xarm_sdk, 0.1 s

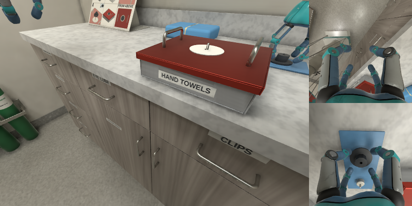R 562 -386 30, 0 0 -100, -15 99 0, 61, tips 0 -36 123, 39 0 123, 0 39 123, -36 0 123. L 459 269 139, 0 0 -100, 72 69 0, 60, tips 0 37 123, 37 0 123, 0 -37 123, -37 0 123. Base. Head 0 39. Camera 162 0 165, 78 0 -63, 0 -100 0
right.set_servo_cartesian([562.3, -386.5, 29.7, -179.8, 0.0, -171.2])
right.set_gripper_position(414)
right.move_thumb(0.0, -36.1, 123.0)
right.move_index(38.7, 0.0, 122.8)
right.move_middle(0.0, 38.7, 123.0)
right.move_ring(-35.9, 0.0, 122.7)
left.set_servo_cartesian([459.2, 269.2, 139.1, -179.7, 0.0, 133.8])
left.set_gripper_position(403)
left.move_thumb(0.0, 36.5, 123.2)
left.move_index(36.9, 0.0, 123.3)
left.move_middle(0.0, -36.7, 123.3)
left.move_ring(-36.8, 0.0, 123.0)
base.move(0.0, 0.0, 0.0)
head.move(0.1, 38.9)

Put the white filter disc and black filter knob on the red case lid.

right.set_servo_cartesian([562.2, -385.8, 24.7, -179.7, 0.1, -171.2])
right.set_gripper_position(369)
right.move_thumb(0.0, -33.0, 122.5)
right.move_index(33.6, 0.0, 122.3)
right.move_middle(0.0, 33.2, 122.5)
right.move_ring(-32.0, 0.0, 122.2)
left.set_servo_cartesian([459.1, 269.2, 138.9, -179.8, 0.1, 133.8])
left.set_gripper_position(405)
left.move_thumb(0.0, 36.8, 122.6)
left.move_index(36.3, 0.0, 123.2)
left.move_middle(0.0, -36.8, 123.2)
left.move_ring(-36.9, 0.0, 122.9)
base.move(-0.3, 0.0, 0.0)
